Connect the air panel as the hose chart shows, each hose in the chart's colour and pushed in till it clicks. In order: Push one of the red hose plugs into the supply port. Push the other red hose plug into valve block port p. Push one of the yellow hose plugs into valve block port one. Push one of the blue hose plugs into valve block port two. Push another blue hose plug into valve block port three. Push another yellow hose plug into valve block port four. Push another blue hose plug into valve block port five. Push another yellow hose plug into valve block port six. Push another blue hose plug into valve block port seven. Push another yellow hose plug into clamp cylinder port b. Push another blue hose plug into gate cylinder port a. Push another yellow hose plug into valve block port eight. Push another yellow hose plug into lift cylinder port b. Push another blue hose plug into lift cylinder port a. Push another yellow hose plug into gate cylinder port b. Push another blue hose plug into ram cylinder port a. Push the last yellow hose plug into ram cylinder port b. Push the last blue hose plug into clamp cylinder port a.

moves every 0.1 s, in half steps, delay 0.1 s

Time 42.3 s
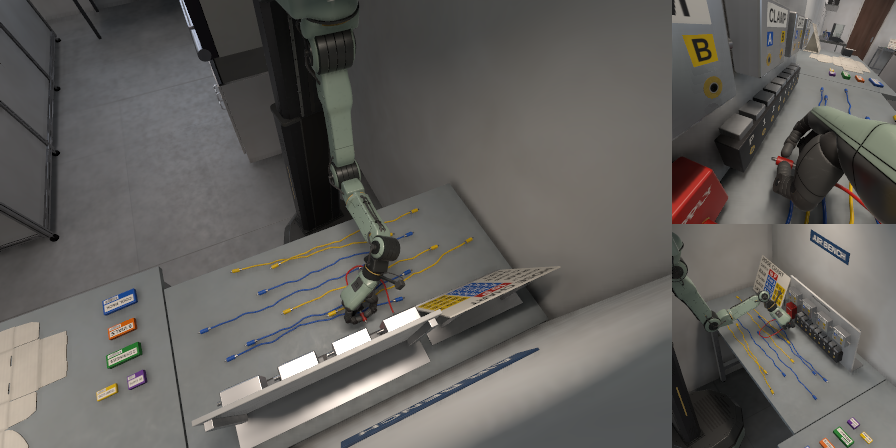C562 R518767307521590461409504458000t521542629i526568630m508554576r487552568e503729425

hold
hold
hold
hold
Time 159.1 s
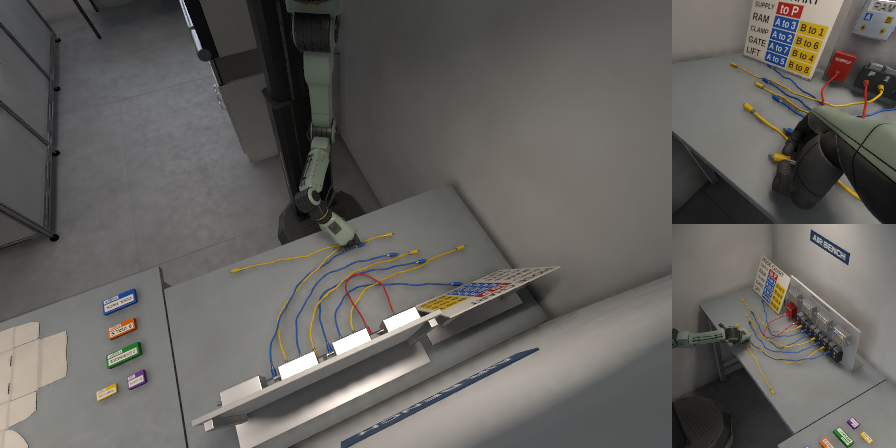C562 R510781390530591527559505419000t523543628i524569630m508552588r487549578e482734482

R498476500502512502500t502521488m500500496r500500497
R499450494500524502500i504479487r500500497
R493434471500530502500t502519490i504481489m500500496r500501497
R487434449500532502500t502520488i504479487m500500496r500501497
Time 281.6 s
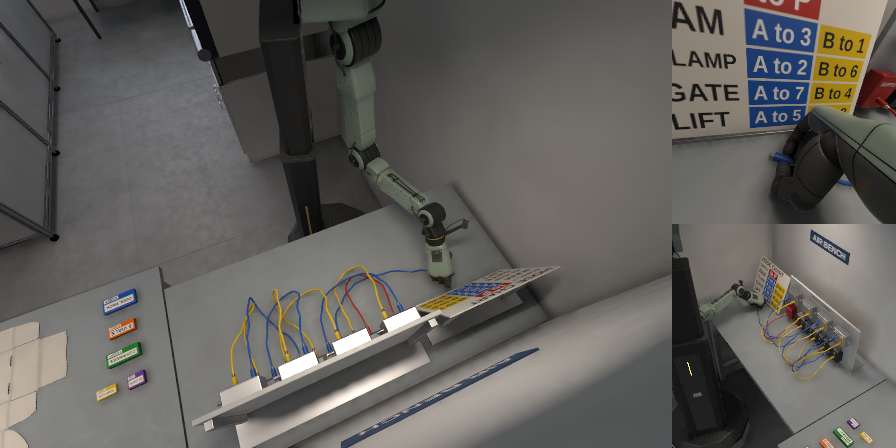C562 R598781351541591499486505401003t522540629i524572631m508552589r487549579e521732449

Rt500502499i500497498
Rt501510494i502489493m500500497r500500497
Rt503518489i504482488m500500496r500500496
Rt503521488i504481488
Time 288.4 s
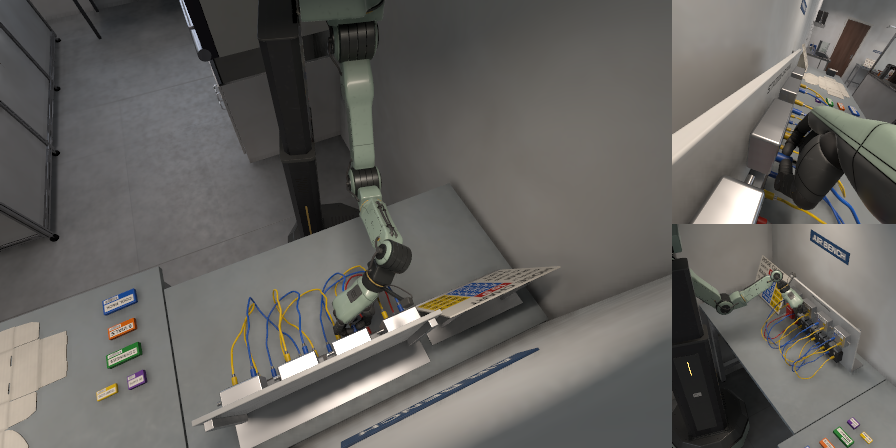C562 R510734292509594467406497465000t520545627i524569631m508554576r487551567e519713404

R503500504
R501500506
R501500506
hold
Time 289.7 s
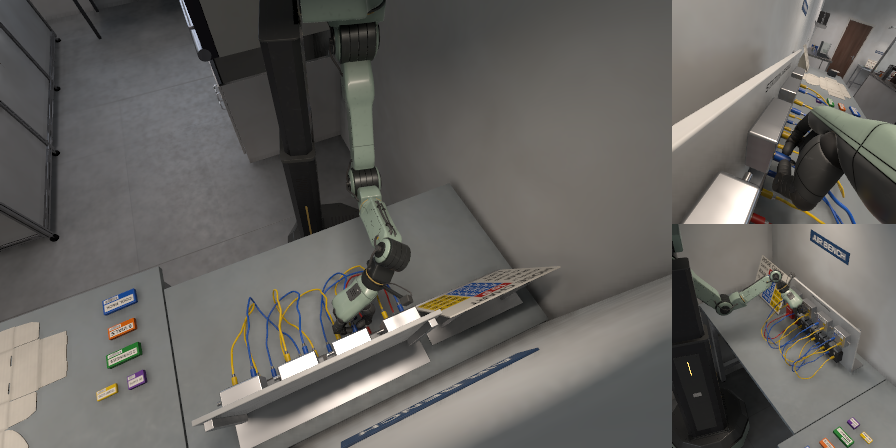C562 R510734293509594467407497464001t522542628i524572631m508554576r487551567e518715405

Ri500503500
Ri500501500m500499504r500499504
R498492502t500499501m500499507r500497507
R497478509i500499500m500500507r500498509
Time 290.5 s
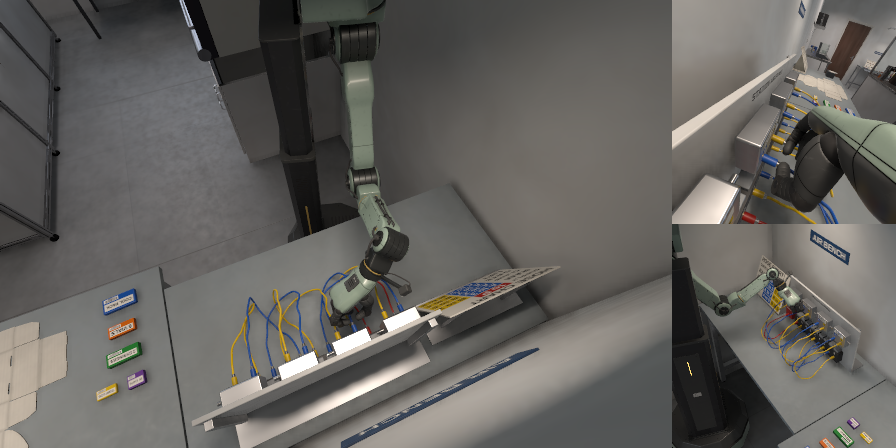C562 R508728298509594467407497464005t522539628i524574631m508553587r487548578e518716407

R465468579500500500500
R462466587m500500501r500500501
R460464590498500502500
R459462592498500502500
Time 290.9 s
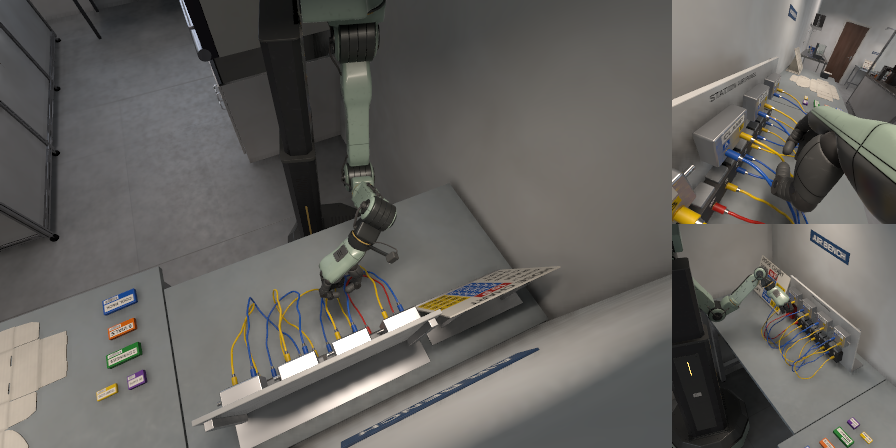C562 R500720316509594466407496464005t522539628i524574631m508553589r487548579e515722416

R461462592
R459462592500500502500
R459462592
R459462592500500502500
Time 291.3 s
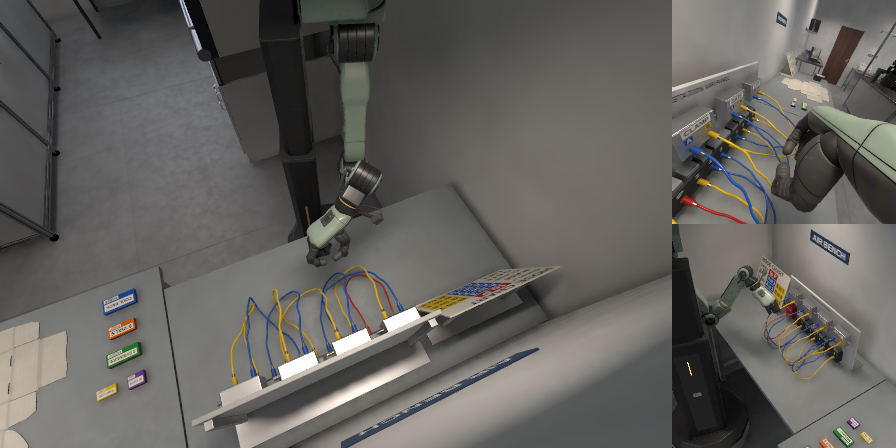C562 R491711336508593464407494463005t522539628i524574631m508553589r487548580e511727426

R469470572
R485486533500500500500
hold
R502502498
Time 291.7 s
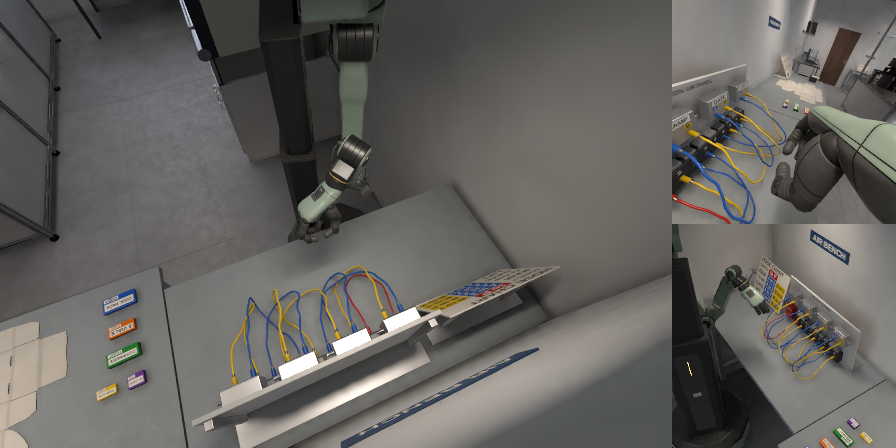C562 R486706349508593463407493463005t522539628i524574631m508553589r487548580e508729431

hold
hold
hold
hold
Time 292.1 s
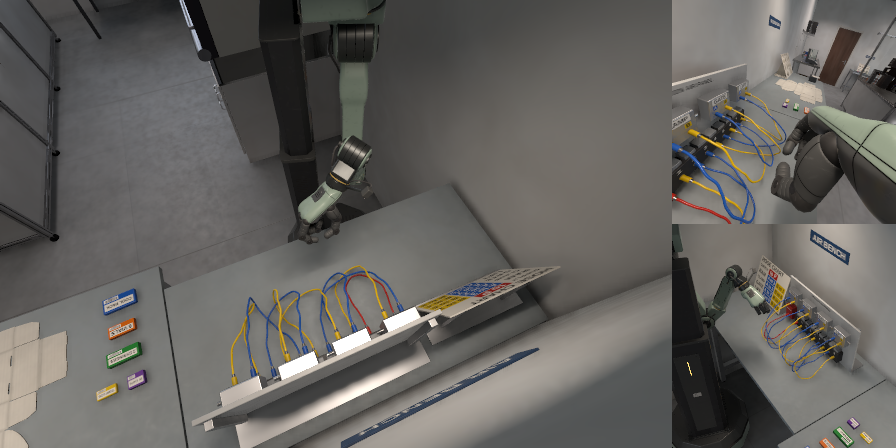C562 R486706348508593464407493463005t522539628i524574631m508553589r487548580e508729431

R500500498
hold
hold
hold
hold
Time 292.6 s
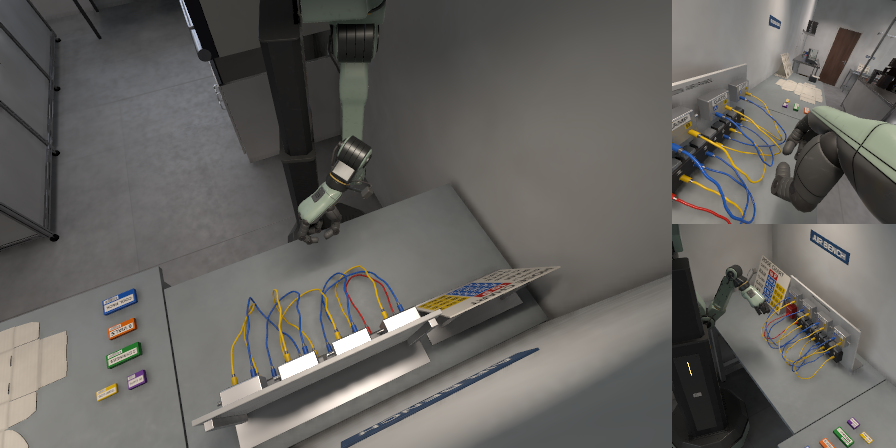C562 R486706348508593464407494463005t522539628i524574631m508553589r487548580e508729431

hold
hold
hold
hold
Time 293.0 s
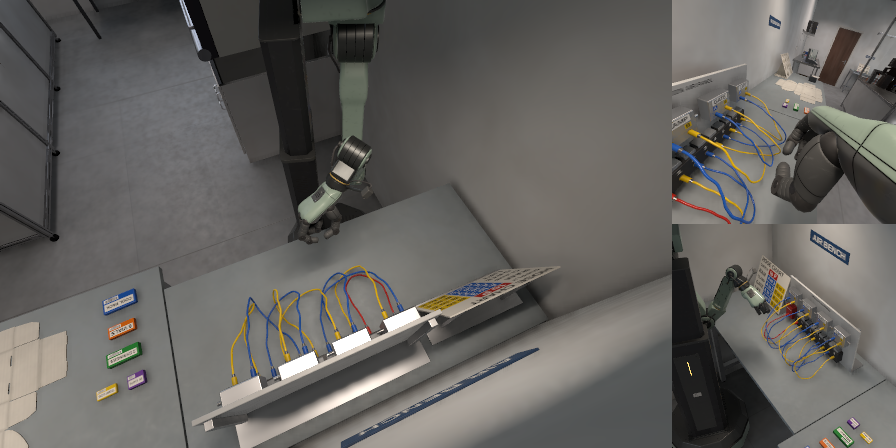C562 R486706348508593464407493463005t522539628i524574631m508553589r487548580e508729431

done
